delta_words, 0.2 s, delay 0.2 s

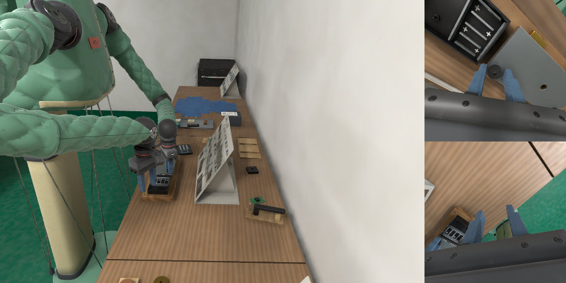R -209 561 823, 0 100 0, -54 0 -84, 40. L -182 684 1138, 0 100 -1, -44 0 90, 31. Base. Camera 745, 1 42 91, 100 -3 0

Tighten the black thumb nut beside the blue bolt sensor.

R right 0 L tipaway 0 close 31 B500500500
